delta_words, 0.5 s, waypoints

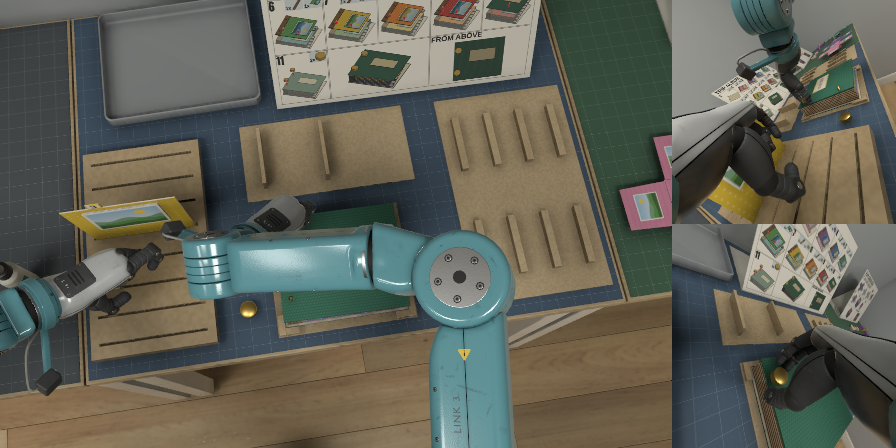R -77 922 268, 0 100 0, 66 0 75, 38, tips 16 20 124, 24 73 126, 6 73 125. L -265 898 196, 30 94 16, -67 33 -67, 27, tips 16 -18 107, 16 -77 107, 6 -43 74. Base. Camera 979, 0 95 30, 100 0 0

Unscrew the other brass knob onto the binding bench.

R right 0 tipaway 0 close 11t500506500i500492500m500495500 L up 1 close 1t500501500i500500500m500500500
